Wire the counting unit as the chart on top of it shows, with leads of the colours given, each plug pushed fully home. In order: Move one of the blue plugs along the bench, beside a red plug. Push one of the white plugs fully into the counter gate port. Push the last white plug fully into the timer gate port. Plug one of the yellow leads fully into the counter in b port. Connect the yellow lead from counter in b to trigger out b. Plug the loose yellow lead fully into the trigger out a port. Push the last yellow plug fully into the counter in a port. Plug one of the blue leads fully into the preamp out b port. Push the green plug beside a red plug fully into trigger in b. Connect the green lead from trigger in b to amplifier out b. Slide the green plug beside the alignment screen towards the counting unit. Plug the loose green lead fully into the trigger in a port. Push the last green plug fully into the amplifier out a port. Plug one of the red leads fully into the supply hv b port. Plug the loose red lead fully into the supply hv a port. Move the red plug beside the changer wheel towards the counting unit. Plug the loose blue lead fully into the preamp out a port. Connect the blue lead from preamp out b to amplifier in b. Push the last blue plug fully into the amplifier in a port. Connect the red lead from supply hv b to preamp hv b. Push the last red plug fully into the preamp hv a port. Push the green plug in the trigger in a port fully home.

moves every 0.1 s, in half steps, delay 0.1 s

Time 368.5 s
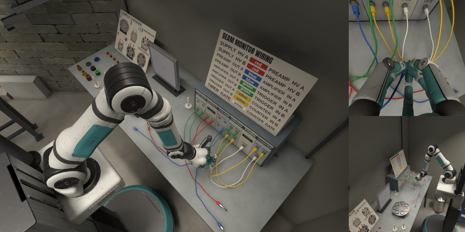C556 R526737348563577510478530407007t500490644i510497643m505507642r495515645l488492645e464589333

R501504570498466501500
R504504574499464498500
R505506576499464496500
R507508577497464497500
R510508578497466497500
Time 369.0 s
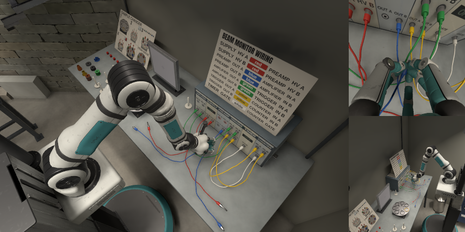C556 R528739369558577528510528404007t500490644i510497643m505507642r495515645l488492645e465592338

R512506580498466494500i492503495m496494496r504486492l512509492
R518508578498466492500
R523512573498466492500
R524512554498474492500t500506497r504486493
R520510534498482494500
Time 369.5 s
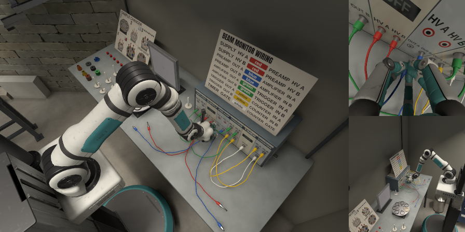C556 R533742391551575542541523411006t500490644i510497643m504507642r495515645l488492645e467600345

R511504516499490496500
R505500503
R499498498r504485492
Rm496493496
hold
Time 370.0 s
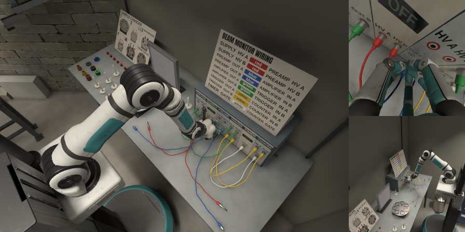C556 R535743394550574545546521414006t500491644i510497643m504507642r495515645l488492645e469603347

hold
hold
R498498501
hold
hold
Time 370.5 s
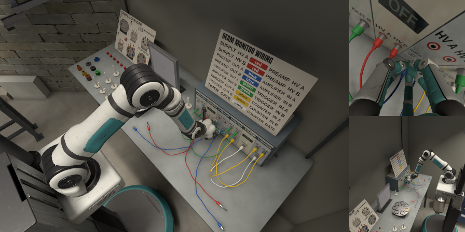C556 R535743395550574545546521414006t500490644i510497643m504507643r495515645l488492645e469603347

hold
hold
hold
hold
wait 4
R505500505503502497500
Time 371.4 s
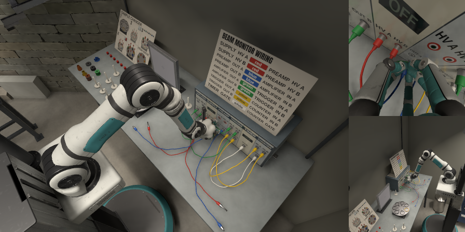C556 R535743395550574545546521414006t500490644i510497643m504507643r495515645l488492645e469603347

R510502512507502494500
R509500510
R508498506
R507496504
R505496505500502500500
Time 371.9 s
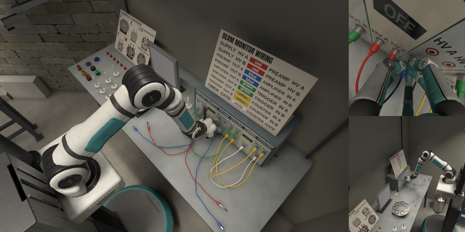C556 R537743397553571546546522414006t500490644i510497643m504507643r495515645l488492645e470605348

R505496505
R506496507
R505496505
Rr505485492
hold
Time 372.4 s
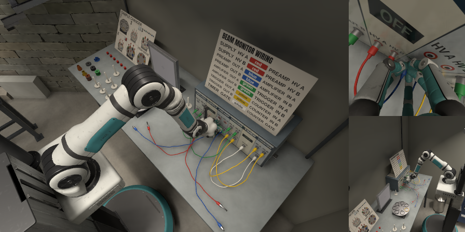C556 R538743398553572546545522413006t500491644i510497643m504507643r495515646l488492645e469605348

hold
hold
hold
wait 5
R500500500509498489500t500505497i493502496m497494496r505487493l511507493
R497502497519498478500t500498499i500500499m502501499r500494496l503505496
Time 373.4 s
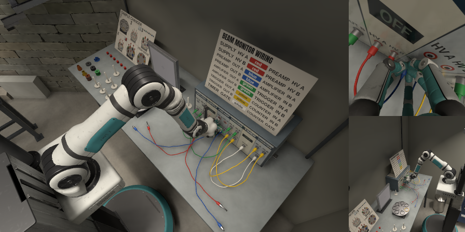C556 R538743398553571546545522414006t500491644i510497643m504507643r495515646l488492645e470606348

R496502495524498474500t500488502i510497503m508510503r494503500l493501501
R496500495524498474500t500484502i515496503m511514504r491507501l487499501
R494502493522498475500i513496503r490507501l487500501
R493504491522498475500m508510503r491505501l488500501
R493506491524498474500m504505501r495502501l494500501
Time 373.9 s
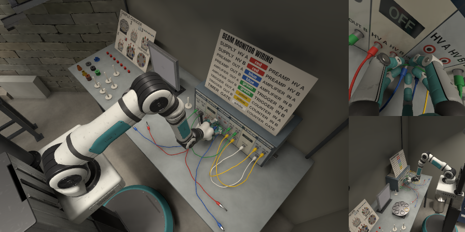C556 R538743397565549558552527419030t500476646i521493646m513518646r488520646l478492646e474614348

R494510493523500477500m501502500r499500500l499500500
R494514493513500486500l502500500
R494514493m499499500r501499500l502500500
R495506495501500498500
hold
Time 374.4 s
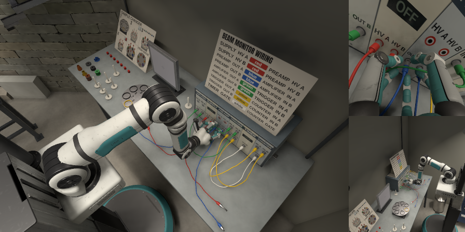C556 R537746396571530564557530423038t500474646i525492646m516522646r484522646l474492646e479626349

R498500499
Rt500501500i499500500m499499500r501499500l501500500
Rt500504500i496501500m497496500r503496500l504501500
hold
Rt500504500i496502500m497496500r503496500l504501500
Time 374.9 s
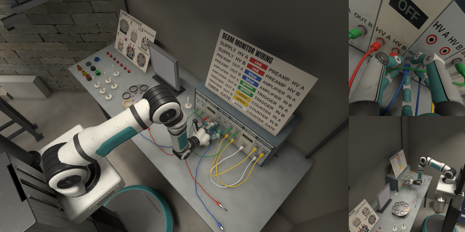C556 R536746396571529564557530423033t500476646i523492647m514520647r486520647l476492647e479627349

Rt500504500i495502500m497496500r503496500l505502500
Rt500504500m497496500r503496500
Rt500504500i495501500m497496500r503496500l505502500
Rt500504501i495502500m496495500r503495500l505502500
Rt500504501i495502500m496495500r503495500l505501500
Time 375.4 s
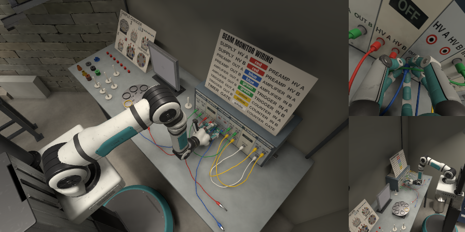C556 R536746396571529564557530423020t500482646i517494647m510514647r490514647l482494647e479627349

Rt500505500i495502500m496495500r503495500l505501500
Rt500506499i495502499m496495499r501499499l506502499
Rt500507499i494502499m499499499l501500499
Rt500507499i494502499
Rt500504498i495501498m496494497r504494497l506502497
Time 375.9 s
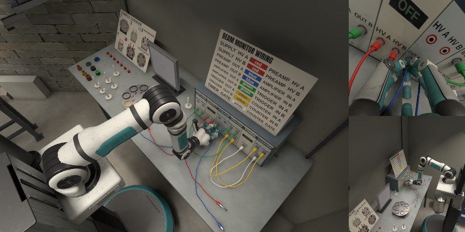C556 R536746396571529564557530423013t500487648i512497648m508511648r490514648l485496647e479627349

Rt500510493i486504491m490485491r510485491l517505492
Rt500516489i479506485m485478484r515479485l524507486
Rt500514492i482505488m487482487r513482488l520506488
Rt500514492l520506488
R500496500495502505500i482506488r513482487
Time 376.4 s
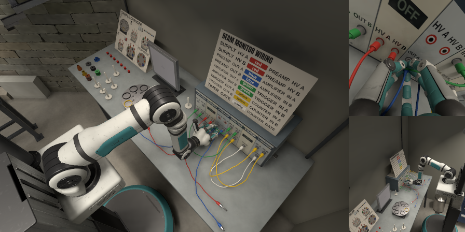C556 R536746396571529564557530423009t500488647i510497646m507510647r491512647l487496647e479627349

R501494504492504509500m487482486l521507487
R504494507t500515491i481506487m486481485r514481485l522507486
R509496508t500516490i478507485m485479483r515479484l524508484
R511498509t500518489i477507483m484478481r516478482l526509482
R513500511
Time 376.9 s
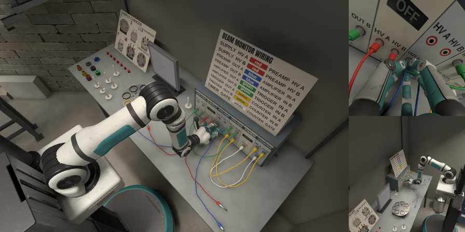C556 R537746396571534561554529421008t500489646i510497646m506509647r492511647l487495647e477624350

R516500512
R514500513
hold
R513500511
hold
hold
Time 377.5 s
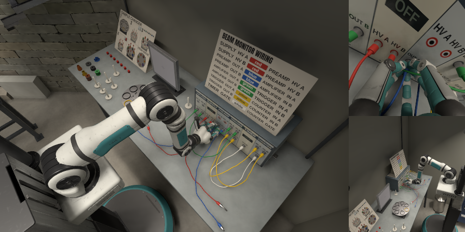C556 R538746397571534561554529421008t500489646i510497646m506509647r492511647l487495647e477624350

R508500506t500525482i468510472m478470469r522470470l535512470
R502500501t500529478i463512465m476466462r525466463l540513463
Rt500521484i472509475m481473473r520473473l532511474
Rt500505495i491503492m494491491r507490491l512504491
Rt500493500i507498500m504505499r498503499l496499499
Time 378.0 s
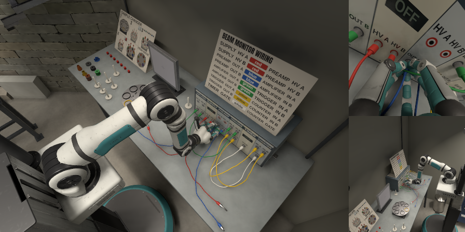C556 R538745397571534562554529421008t500489646i510497646m506509647r492511647l487495647e478624350

Rt500491501i509497501m505507500r496505500l494499500
Rt500491502i509497502m505508501r496506501l493499501
Rt500495501i508498502m504506501
Rt500499500i502499500m501502500r499501500l498499500
R497498497t500501500
